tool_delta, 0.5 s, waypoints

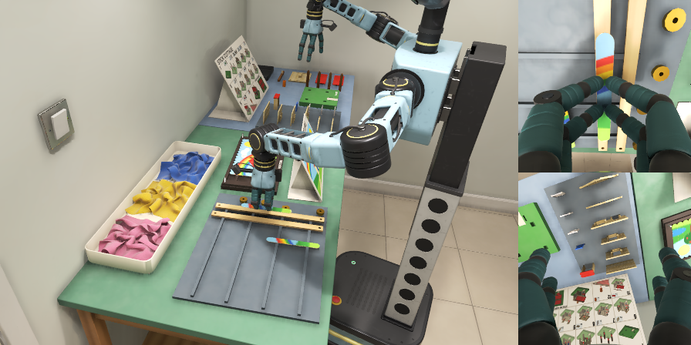R 217 477 1572, 0 100 0, -48 0 -88, 112, tips 19 -66 131, 19 66 131, -19 66 131, -19 -66 131. L 30 719 907, 1 100 0, 19 0 98, 1, tips 19 9 129, 19 -9 129, -19 -9 130, -19 8 130. Base. Camera 798, 1 56 83, 100 -2 0

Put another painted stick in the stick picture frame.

R500499500500500500500 L596655505500501497499t500486493i500521488m500522487r500478487 B500500500
